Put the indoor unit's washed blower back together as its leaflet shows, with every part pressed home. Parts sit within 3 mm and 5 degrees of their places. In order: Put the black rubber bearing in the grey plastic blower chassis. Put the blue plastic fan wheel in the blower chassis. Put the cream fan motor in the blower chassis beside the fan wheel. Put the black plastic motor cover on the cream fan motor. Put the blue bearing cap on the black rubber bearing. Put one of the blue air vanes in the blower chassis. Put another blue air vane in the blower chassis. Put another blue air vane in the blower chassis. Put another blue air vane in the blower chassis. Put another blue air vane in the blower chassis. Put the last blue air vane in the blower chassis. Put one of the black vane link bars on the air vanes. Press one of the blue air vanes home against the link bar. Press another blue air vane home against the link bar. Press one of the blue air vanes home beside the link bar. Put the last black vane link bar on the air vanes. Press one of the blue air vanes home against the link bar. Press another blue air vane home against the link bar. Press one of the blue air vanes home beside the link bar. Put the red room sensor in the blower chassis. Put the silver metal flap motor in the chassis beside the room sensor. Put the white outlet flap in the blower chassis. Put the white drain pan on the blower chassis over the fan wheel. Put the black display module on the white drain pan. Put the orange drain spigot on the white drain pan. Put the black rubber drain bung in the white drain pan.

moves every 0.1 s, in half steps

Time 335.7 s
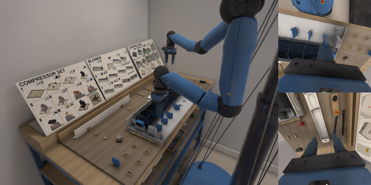C527 R563619614500600500422500563051e604569546 L521634445499600500442499419002e583595398

L541498561
L541498561
L542498563
L544500562
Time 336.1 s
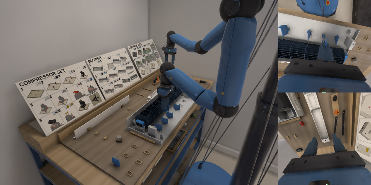C527 R563619614500600500422500563051e604569546 L530633458499600500442499419002e579595398

L544502562
L542504563
L542504563
L542502563
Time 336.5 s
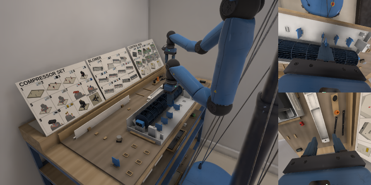C527 R563619614500600500422500563051e604569546 L540634472499600500442500419002e575595403

L541502564
L541504564
L542504563
L544504562
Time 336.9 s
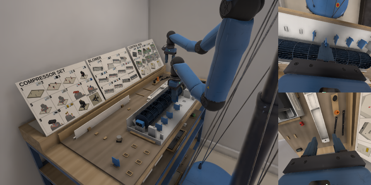C527 R563619614500600500422500563051e604569546 L549635486499600500442500418002e572595412

L546504561
L547504560
L546508558
L539522555
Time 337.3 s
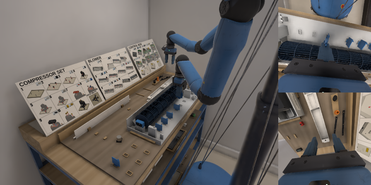C527 R563619614500600500422500563051e604569546 L560637500499600500442500418002e572593422

L531538551
L522548538
L515550524
L506548513
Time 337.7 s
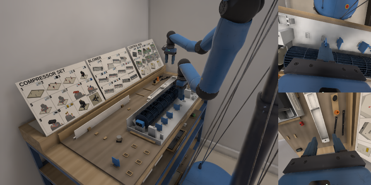C527 R563619614500600500422500563051e604569546 L565647508500600500442500418002e572592429

L500542507
L500532503
L500522500
L500512500
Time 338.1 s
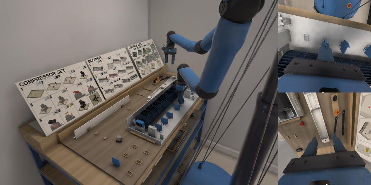C527 R563619614500600500422500563051e604569546 L565654510500600500442500419002e572591430

hold
hold
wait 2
L500502500
L500504500
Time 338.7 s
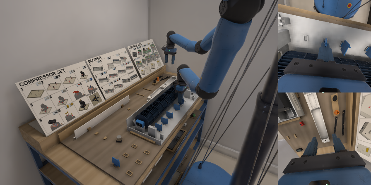C527 R563619614500600500422500563051e604569546 L565655510500600500442500419002e572591430

L502504499
L502504499
L502506499
L500506500
